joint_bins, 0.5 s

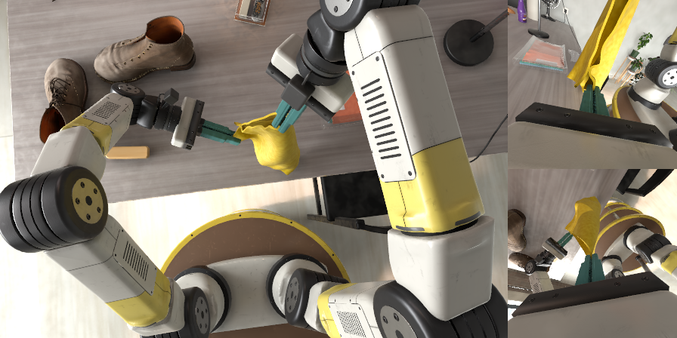R joints 22 6 32 80 7 107 -121, 437 -108 399, -23 28 -93, -73 -68 -2, 3. L joints 5 34 -1 110 52 84 44, 475 -19 138, -35 -89 -31, -94 31 17, 3. Camera 302 -43 942, 11 -1 -99, -13 -99 0

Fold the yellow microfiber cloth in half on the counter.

145 111 113 162 168 109 137 12 116 68 110 139 84 114 173 0
